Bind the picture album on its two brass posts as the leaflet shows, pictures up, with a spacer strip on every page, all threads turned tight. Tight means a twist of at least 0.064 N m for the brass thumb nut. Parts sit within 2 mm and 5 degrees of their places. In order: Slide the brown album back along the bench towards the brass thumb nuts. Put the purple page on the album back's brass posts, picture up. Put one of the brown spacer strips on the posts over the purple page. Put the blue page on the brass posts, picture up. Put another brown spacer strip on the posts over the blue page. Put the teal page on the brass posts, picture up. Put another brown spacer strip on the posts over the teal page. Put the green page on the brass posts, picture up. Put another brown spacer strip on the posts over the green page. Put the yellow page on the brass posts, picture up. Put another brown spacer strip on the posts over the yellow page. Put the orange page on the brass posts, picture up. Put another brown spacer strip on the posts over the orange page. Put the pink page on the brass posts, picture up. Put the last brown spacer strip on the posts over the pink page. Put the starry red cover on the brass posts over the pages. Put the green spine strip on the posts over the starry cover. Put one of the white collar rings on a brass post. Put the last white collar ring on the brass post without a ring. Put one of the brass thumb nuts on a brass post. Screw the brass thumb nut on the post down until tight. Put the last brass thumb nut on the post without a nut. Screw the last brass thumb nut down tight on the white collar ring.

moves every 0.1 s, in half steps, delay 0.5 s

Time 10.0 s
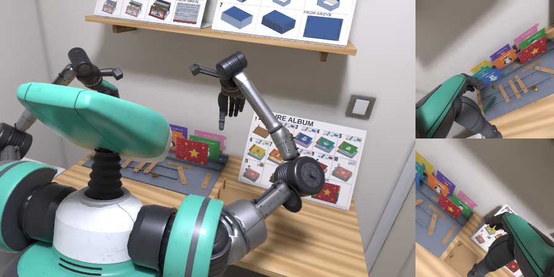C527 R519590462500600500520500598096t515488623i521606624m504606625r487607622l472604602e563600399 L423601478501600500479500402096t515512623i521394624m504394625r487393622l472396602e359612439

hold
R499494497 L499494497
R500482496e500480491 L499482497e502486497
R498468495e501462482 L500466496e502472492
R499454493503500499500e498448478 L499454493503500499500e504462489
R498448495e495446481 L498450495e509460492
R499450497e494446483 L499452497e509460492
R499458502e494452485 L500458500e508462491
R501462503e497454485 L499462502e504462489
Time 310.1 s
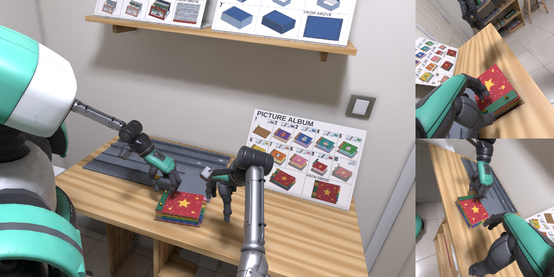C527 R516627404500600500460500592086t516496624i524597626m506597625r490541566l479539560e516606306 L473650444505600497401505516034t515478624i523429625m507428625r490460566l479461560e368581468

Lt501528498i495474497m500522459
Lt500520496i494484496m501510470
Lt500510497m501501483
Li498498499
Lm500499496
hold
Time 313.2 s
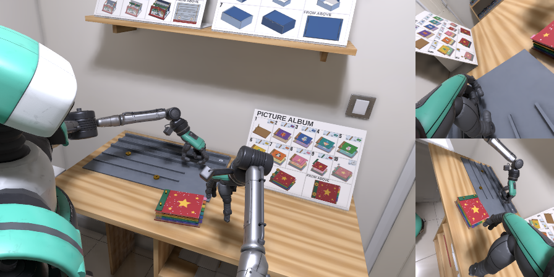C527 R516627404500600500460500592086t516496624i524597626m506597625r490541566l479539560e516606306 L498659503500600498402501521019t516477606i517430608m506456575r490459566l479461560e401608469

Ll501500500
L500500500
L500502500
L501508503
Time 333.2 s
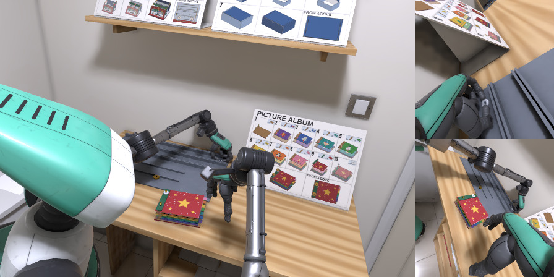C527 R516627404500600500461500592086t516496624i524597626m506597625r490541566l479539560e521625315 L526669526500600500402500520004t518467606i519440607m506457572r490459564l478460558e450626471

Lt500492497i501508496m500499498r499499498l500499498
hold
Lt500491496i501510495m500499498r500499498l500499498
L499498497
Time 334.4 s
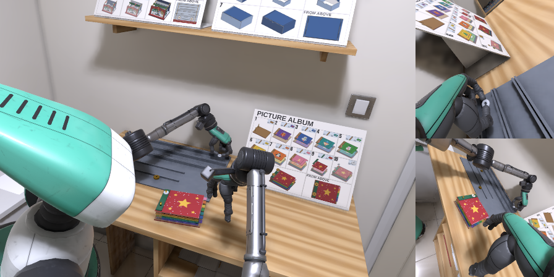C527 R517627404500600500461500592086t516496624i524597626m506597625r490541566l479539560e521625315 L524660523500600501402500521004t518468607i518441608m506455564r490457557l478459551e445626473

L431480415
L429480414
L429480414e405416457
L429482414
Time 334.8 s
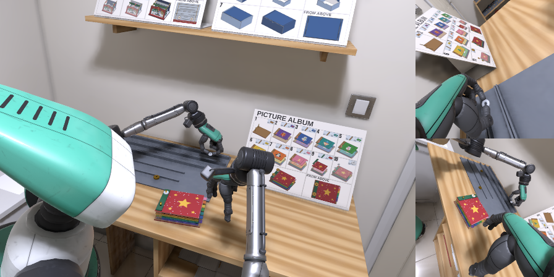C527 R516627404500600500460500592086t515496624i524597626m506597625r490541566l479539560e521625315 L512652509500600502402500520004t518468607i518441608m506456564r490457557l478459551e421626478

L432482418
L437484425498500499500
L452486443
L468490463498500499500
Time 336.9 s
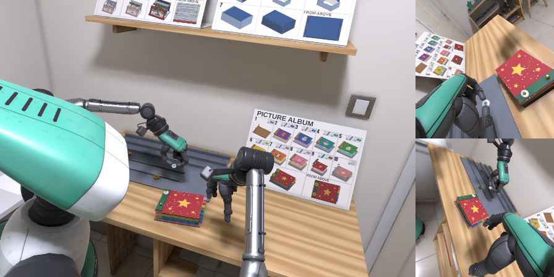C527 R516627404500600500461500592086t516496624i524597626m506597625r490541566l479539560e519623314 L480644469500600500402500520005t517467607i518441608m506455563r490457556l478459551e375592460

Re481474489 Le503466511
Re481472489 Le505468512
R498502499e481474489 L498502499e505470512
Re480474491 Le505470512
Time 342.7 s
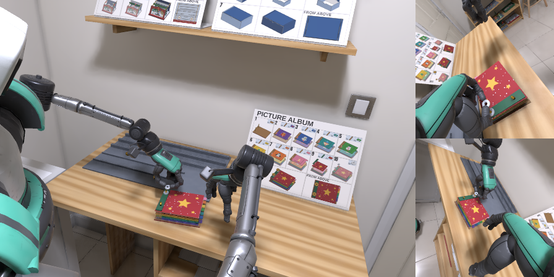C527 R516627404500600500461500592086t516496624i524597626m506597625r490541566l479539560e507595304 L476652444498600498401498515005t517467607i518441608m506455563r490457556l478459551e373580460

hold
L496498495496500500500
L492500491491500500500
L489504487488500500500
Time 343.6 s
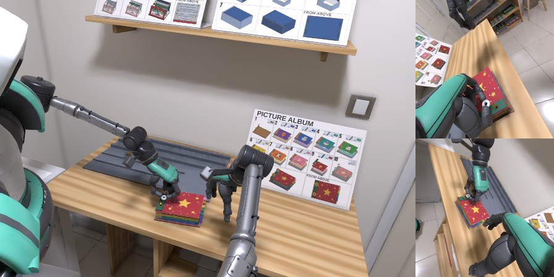C527 R516627404500600500461500592086t515496624i524597626m506597625r490541566l479539560e507595304 L475654436498600494401499513005t517467607i518441608m506455563r490457556l478459551e373581460

L500500500
hold
L500500500497500501500
L500502500486500501500
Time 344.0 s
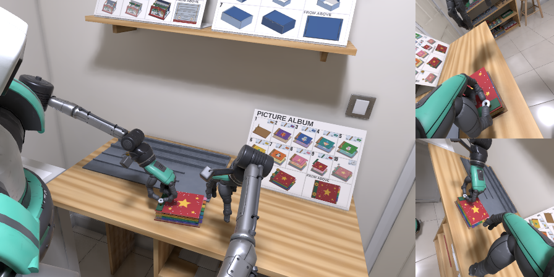C527 R516627404500600500461500592086t516496624i524597626m506597625r490541566l479539560e507595304 L473655434497599488401499514005t517467607i518441608m506455563r490457556l478459551e372580460

L502502501476500502500
L501504503483498502500
L499506502493500501500
L498508499t501493497i502508495l500499500
L500506500t500496498i501506496
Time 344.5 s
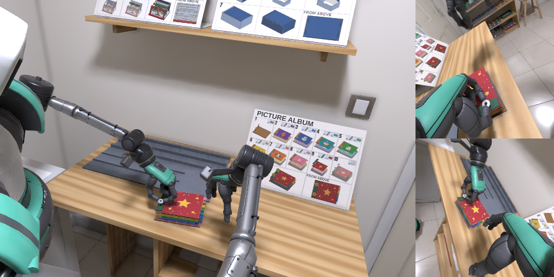C527 R516627404500600500461500592086t516496624i524597626m506597625r490541566l479539560e507595304 L473655434497599486401499514005t517467607i518441608m506455563r490457556l478459551e372580460

L501504498l501500500
Li501505497
Lm500501501r500501500
hold
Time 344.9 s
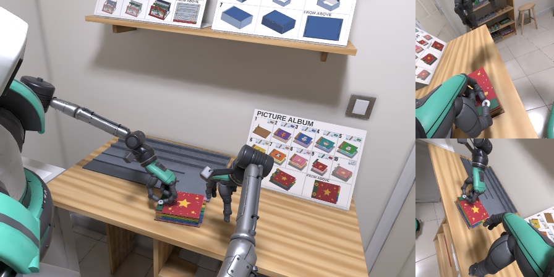C527 R516627404500600500461500592086t516496624i524597626m506597625r490541566l479539560e507595304 L473657434496597476401499514005t517467607i518441608m506455563r490457556l478459551e373581460

hold
L498500499499500502500
L498502499500498504500
L500504500499498506500
L500506500499500506500t500496498i500504498
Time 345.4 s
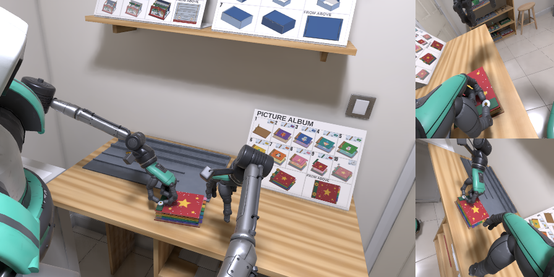C527 R516627404500600500461500592086t515496624i524597626m506597625r490541566l479539560e507595304 L473657434496597476401499514005t517468607i518441608m506455563r490457556l478458551e373582460

Lt500499500i500501500
Lt500501500i500499500
Lt500502500
Lt500503500i500498500
Lt500506499i499493500m500501504r500501502l500500502
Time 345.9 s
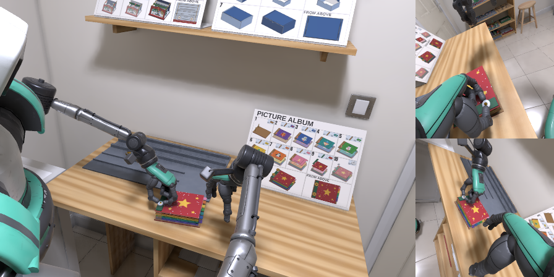C527 R516627404500600500461500592086t515496624i524597626m506597625r490541566l479539560e507595304 L473658434494597475401497513005t517468607i518441607m506456564r490457556l478458551e374582460

Lt500505500i499492500m500501507r500502506l500501503
Lt500503499m500501507l501502506
Lt500501500m500500506
Lr500500502l500500503
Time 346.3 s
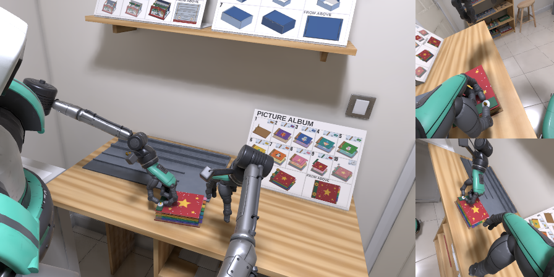C527 R516627404500600500461500592086t515496624i524597626m506597625r490541566l479539560e507595304 L473658434492597475401495514006t517469607i518440607m506456564r490457556l478458551e374583460

Lr500500502l500500502
Lm500500501r500500502l500500502
Lr500500502
Lr500500502
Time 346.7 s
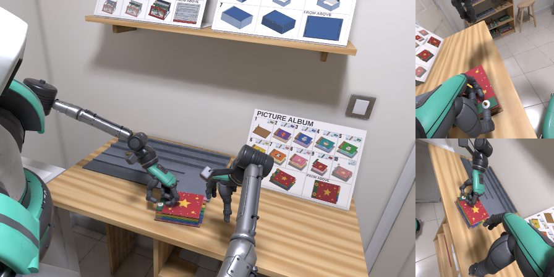C527 R516627404500600500461500592086t516496624i524597626m506597625r490541566l479539560e507595304 L473658434492597475401495513015t517475607i517433607m506457570r490459561l478460555e374583460

hold
L498498499
L498490499
L500482500
L500478500
L500478500
L500486500
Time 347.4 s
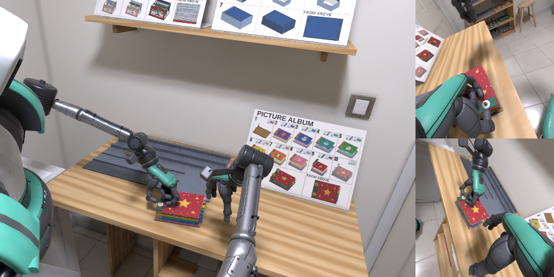C527 R516627404500600500461500592086t516496624i524597626m506597625r490541566l479539560e507595304 L473658434492597475401495513015t517475607i517432607m506457574r490460566l479460559e374583460

hold
hold
Li500499501
Lt501502504i499496506m500500504
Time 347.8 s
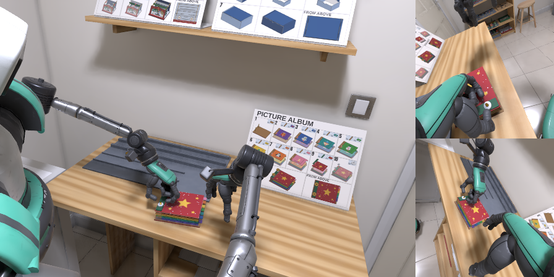C527 R516627404500600500461500592086t515496624i524597626m506597625r490541566l479539560e507595304 L473655434492597475401495513015t517475607i517432607m506457574r490460566l479460559e373582460

Lt501511513i500484515m499498521
Lt500524517i501472516m498478542
Lt498531511i506471508m500445543
Lt499524503i506482501m501447526
Lt498512499i505493499m502465508
Lt499505499i502498500m501484500
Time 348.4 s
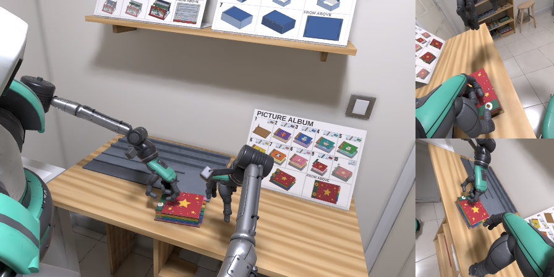C527 R516627404500600500461500592086t516496624i524597626m506597625r490541566l479539560e507595304 L473654434492597475401495514017t517476608i517430610m506457575r490460566l479460559e373581460

hold
Lm500496499
L499498502t500498501i500504501m500502500
L493492512504500498500t500492501i500510501m500509500
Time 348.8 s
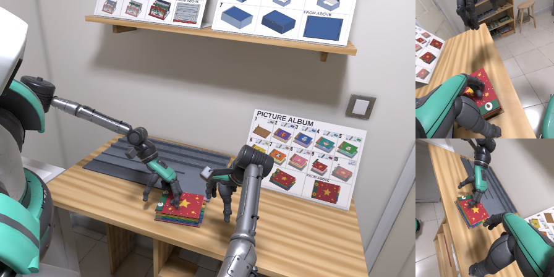C527 R516627404500600500461500592086t515496624i524597626m506597625r490541566l479539560e507595304 L473654434492597475401495514089t516507624i521396625m505410625r490460566l479460559e373581460

L482484529512500495500t500488501i500513500m500512500
L469472551522498489500t500487501i501511500m500512500
L456464569528498486500i501511500m500512500
L447468585526500487500i500512500m500512500
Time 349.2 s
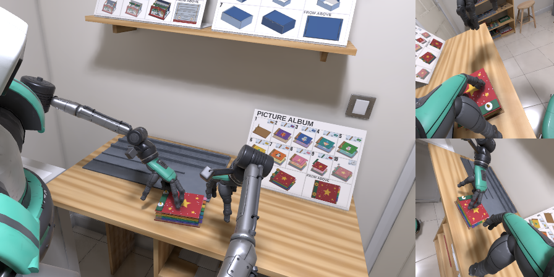C527 R516627404500600500461500592086t516496624i524597626m506597625r490541566l479539560e507595304 L473654434492597475401495514096t515512623i523395624m506394625r490460566l479460559e373581460

L446480591521500491500t499497498i500511500m500512500
L445498597512500495500t499492499i500512500m500512500
L445512597t500490500i500505500m500511500
L446518600t500489500i500505500m500505500
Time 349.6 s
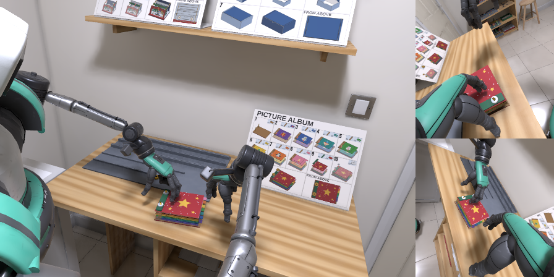C527 R516627404500600500461500592086t515496624i524597626m506597625r490541566l479539560e507595304 L469651440496599484401498513077t515500626i523409625m506407625r490460566l479460559e368576459

L446520600t500489500i500503500m500503500
L444520599t500499500m500502500
L444518599502502501500t501495499i499505499m500505499r500500499l500500499
L446520600t500496500i500501500m500501500r500500501l500501500
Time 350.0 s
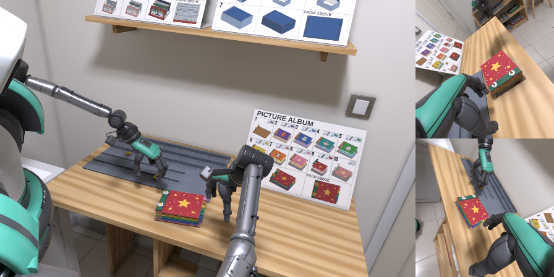C527 R516627404500600500461500592086t516496624i524597626m506597625r490541566l479539560e507595304 L458647460504600499401504512054t515493624i524424626m506422625r490460566l479460559e358564456

L446520600t500494499i500502499m500501499r499500500
L447520598t500499500i500498500m500498500r500500501
L445518597
L447518594t500501501
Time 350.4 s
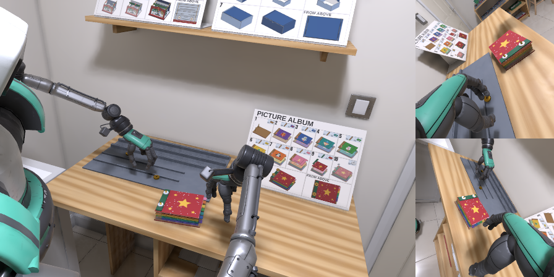C527 R516627404500600500461500592086t515496624i524597626m506597625r490541566l479539560e507595304 L447651482504600499401504512037t515481625i524429626m506429625r490460566l479460559e356564455

L452516588
L464512567501500503500
L475508544
L487502523
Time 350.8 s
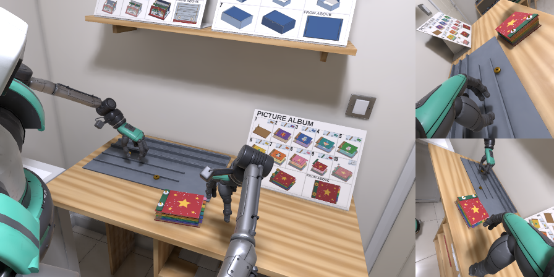C527 R516627404500600500461500592086t516496624i524597626m506597625r490541566l479539560e507595304 L435655504504600499401504513030t515477624i524431625m506431625r490460566l478461559e360569457

hold
hold
L498500499500500500500
hold
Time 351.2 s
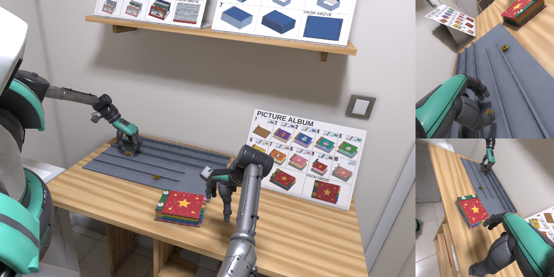C527 R516627404500600500461500592086t515496624i524597626m506597625r490541566l479539560e507595304 L426659522504600499401504513033t515478625i523430625m506430625r490460566l478461559e370578460

hold
L501508498
L500516500
L502522501
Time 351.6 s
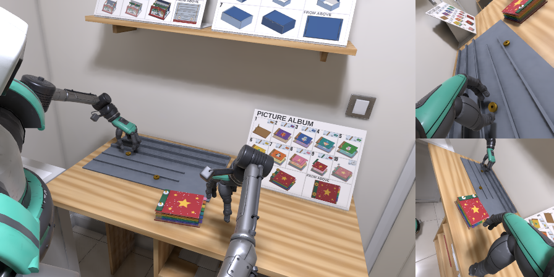C527 R516627404500600500461500592086t516496624i524597626m506597625r490541566l479539560e507595304 L424659525503600499401503513033t515478625i523430625m506430625r490460566l478461559e373580460

L502526501
L500522500
L498512499t500495499i500502500m500502500
L498506499t499490499i500507500m500508500
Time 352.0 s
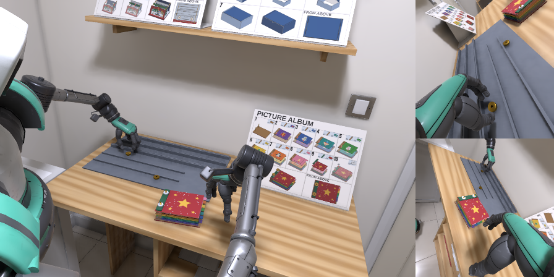C527 R516627404500600500461500592086t515496624i524597626m506597625r490541566l479539560e507595304 L424660525504600499401504513033t515478625i523430625m506430625r490460566l478461559e373581460

Lt500488500i500511500m500511500
Lt500498500i501500500m500499500
L503506499500500500500t501492498i500502499m500502499r500500498l501499499
Lt501486495i499505498m500505497r500500497l501499497
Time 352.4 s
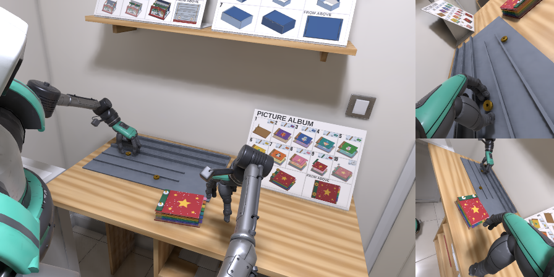C527 R516627404500600500461500592086t516496624i524597626m506597625r490541566l479539560e507595304 L424665525504600499401504513033t516477625i523430625m506430625r490460566l478461559e376584460

L504506498500502500500t501481494i499509498m500509497r500500497
Lr500500497l500500498
Lt502485496r500500497l500500498
Lr500500497l500500498
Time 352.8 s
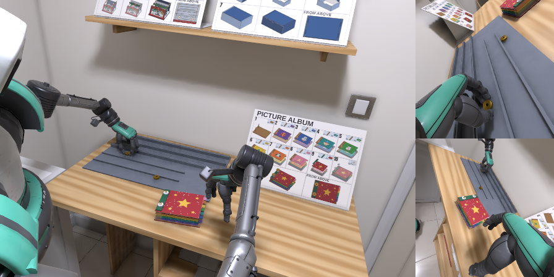C527 R516627404500600500461500592086t516496624i524597626m506597625r490541566l479539560e507595304 L424665525503600499401503513019t515471625i524437625m506437625r490460566l478461559e376584460

L503502499r500500497l501499498
L501498498r500500497l500499498
L501492498
L500482500r499499498l500500498
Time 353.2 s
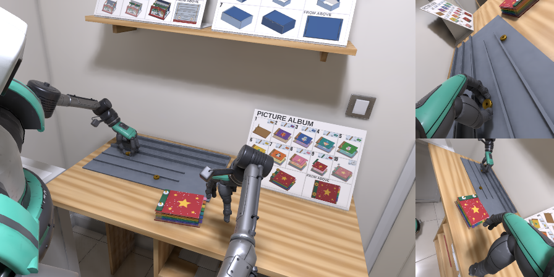C527 R516627404500600500461500592086t515496624i524597626m506597625r490541566l479539560e507595304 L424665525503600500401503514015t515468623i524437625m507438624r490460563l479460556e376584460

L499472502
L500472500
L500476500i498508497r500499499l500499499
L500484500
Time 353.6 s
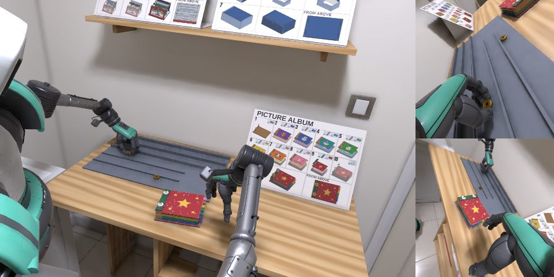C527 R516627404500600500461500592086t516496624i524597626m506597625r490541566l479539560e507595304 L424665525503600500401503514015t515468624i524437625m507438624r491460559l479460554e376584460

hold
Lr500499499
hold
L502498497
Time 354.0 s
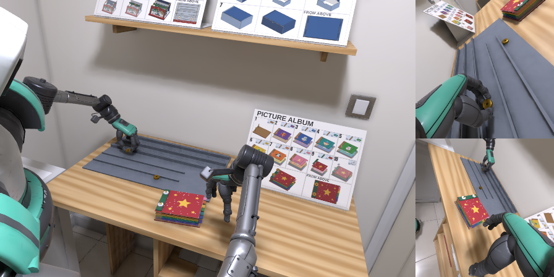C527 R516627404500600500461500592086t515496624i524597626m506597625r490541566l479539560e507595304 L424661525503600500401503514015t515468624i524437625m507438624r490459557l479460552e374581460

L508496486
L518492473
L537484452
L552478433498500499500
L560472419
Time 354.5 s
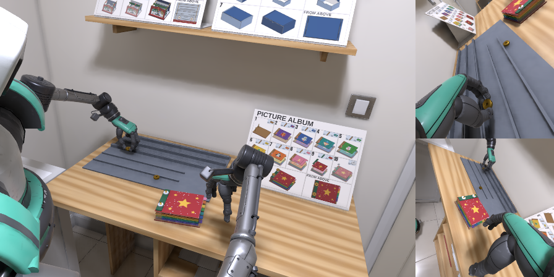C527 R516627404500600500461500592086t515496624i524597626m506597625r490541566l479539560e507595304 L424659525503600500401503514015t515468624i524437625m507438624r490458556l478458551e373580460

L563472414
L565472413498502499500
L566472411
L566478411
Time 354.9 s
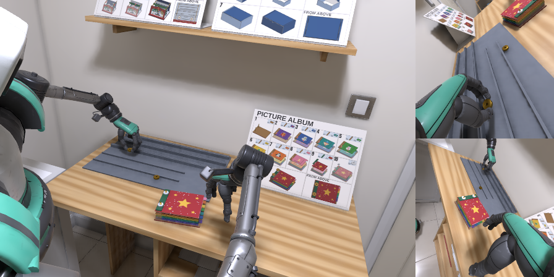C527 R516627404500600500461500592086t516496624i524597626m506597625r490541566l479539560e507595304 L429657519503600500401503514015t515468624i524437625m507438624r490458556l478458551e368576459

L566484411497500498500
L566492411497502498500
L567498409
L568502408
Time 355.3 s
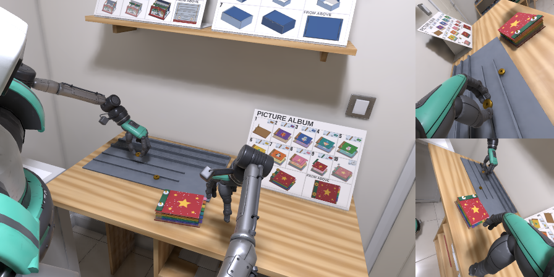C527 R516627404500600500461500592086t516496624i524597626m506597625r490541566l479539560e507595304 L442651501503600499401503514015t515468624i524437625m507438624r490458556l478458551e361569457

L569502410498500499500
L565502413
L559500421498500499500
L543500440
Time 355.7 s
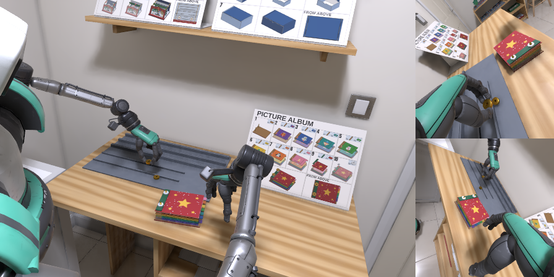C527 R516627404500600500461500592086t516496624i524597626m506597625r490541566l479539560e507595304 L456648482503600497401504515015t515468624i524437625m507438624r490458556l478458551e361568457

L529502461
L514500480
hold
hold
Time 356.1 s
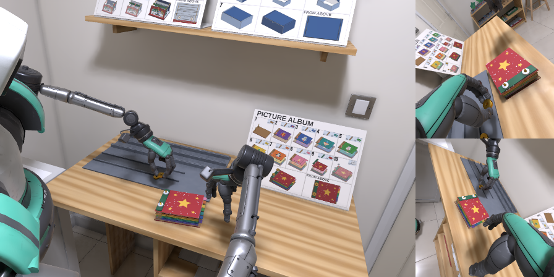C527 R516627404500600500461500592086t516496624i524597626m506597625r490541566l479539560e507595304 L470648462503600496401504516015t516468624i524437625m507438624r490458556l478458551e366574459

hold
hold
L500500500
L499502497
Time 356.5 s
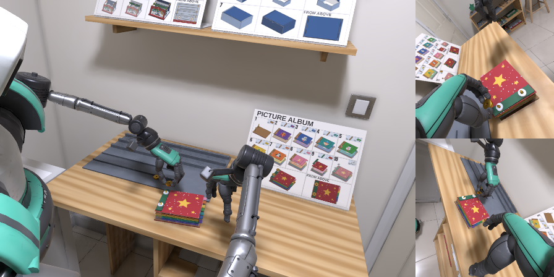C527 R516627404500600500461500592086t516496624i524597626m506597625r490541566l479539560e507595304 L477649453503600496401504516015t516468624i524437625m507438624r490458556l478458551e371578460

L495504493500502500500
L491506488502502501500
L490510485
L492512486
L495510493
hold
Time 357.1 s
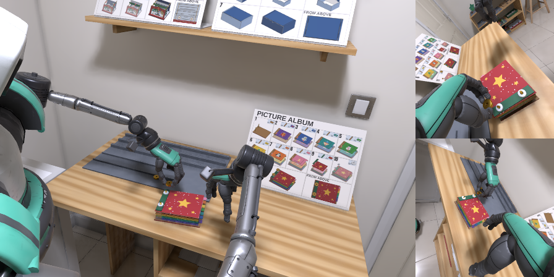C527 R516627404500600500461500592086t516496624i524597626m506597625r490541566l479539560e507595304 L476649453504600496401504516015t516468624i524437625m507438624r490458556l478458551e371578460

hold
L500500500
hold
hold
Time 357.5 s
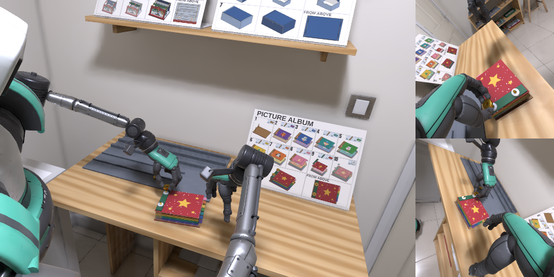C527 R516627404500600500461500592086t515496624i524597626m506597625r490541566l479539560e507595304 L475651450503600496401504517015t516468624i524437625m507438624r490458556l478458551e370578460

L498498499502498501500
L499500497503498502500
L499502497
L501506498
L500506500
L500504500
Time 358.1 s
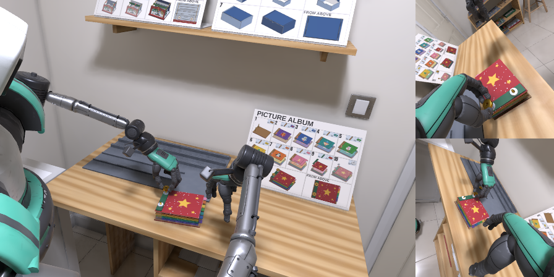C527 R516627404500600500461500592086t515496624i524597626m506597625r490541566l479539560e507595304 L474652450503600496401504517015t516468624i524437625m507438624r490458556l478458551e370578460

hold
hold
hold
hold
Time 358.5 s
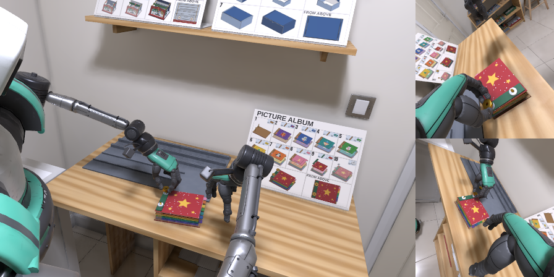C527 R516627404500600500461500592086t516496624i524597626m506597625r490541566l479539560e507595304 L474652449502600498401503516015t516468624i524437625m507438624r490458556l478458551e370578460

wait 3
Rt510506502i500506498m500502500r500499501
Rt539528498i501517494m500514499r500499512l500499503
Rt555555483i502534482m499532494r497516541l498504523
Rt543576463i502535478m499541487r493564550l489534543
Rt504578454m498538479r493597521l484572529
Rt484552466i501510491m499517488r495583487l484573502
Rt483522487i501506494m499508492r500533485l490543485
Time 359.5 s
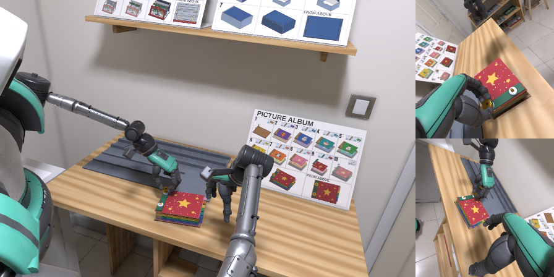C527 R516627404500600500461500592086t518498625i524598625m506598625r490540566l479539560e507595304 L474653449502600498401503516015t516468624i524437625m507438624r490458556l478458551e370578460

Rt489506499i501501499m500499500r500508493l498514490
Rt494496508i502492508m500461520r501482512l499501499
Rt490488514i502477518m501408508r504435514l504468515
Rt483482515i501473518m501400462r507404480l513428500 Lt500485495m499506498
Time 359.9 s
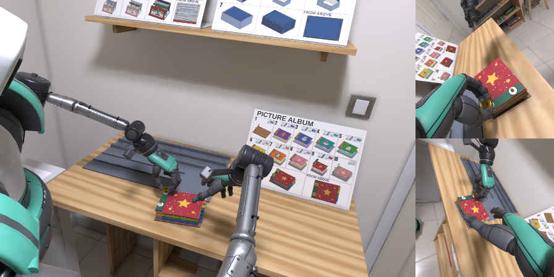C527 R516627404500600500461500592048t578578589i526637603m505644612r484603621l471575604e507595304 L474653449502600498401503516015t516468624i524437625m507438624r490458556l478458551e370578460

Rt481485510i501481511m501438442r506425447l515426467
Rt485490504i500489505r503470444l505459453
Rm500499487
Rt497497500m500500493l503501488
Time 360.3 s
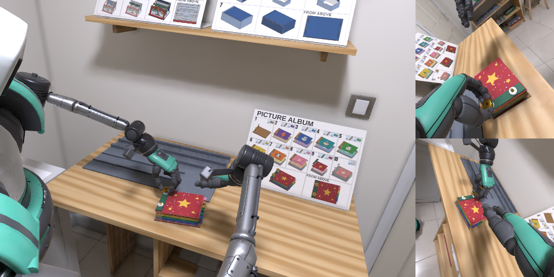C527 R516627404500600500461500592024t557600579i527639602m504639614r483634607l461618590e507595304 L474653449502600498401503516015t516468624i524437625m507438624r490458556l478458551e370578460

Rt500498500m500501495l502500495
Rt500498500
R497512501504498498500
R494528503509494496500
